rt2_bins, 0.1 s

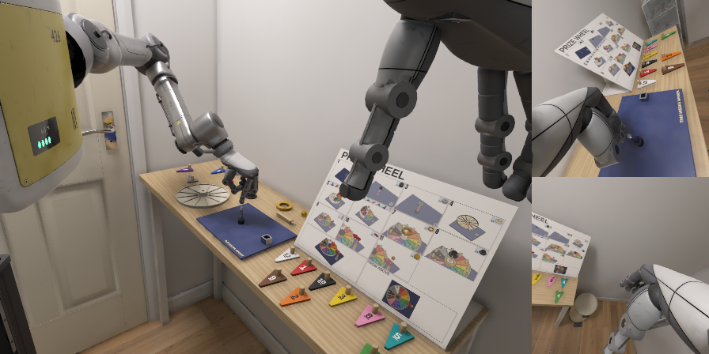R 515 -333 438, 0 0 -100, 100 0 0, 104, tips 9 -10 133, 25 112 135, 7 113 135, -11 113 131. L 449 339 91, 2 1 -100, -92 39 -1, 0, tips 22 -47 87, 19 -49 134, 6 -47 80, -11 -44 72. Base. Camera 359 -525 519, 17 91 -38, 99 -16 5

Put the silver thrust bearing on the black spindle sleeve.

0 128 128 128 128 128 128 0 128 128 128 128 128 128 128 128 128 128 128 128 129 135 133 126 128 133 255 128 128 128 128 128 128 128 128 128 128 128 128 128 128 128
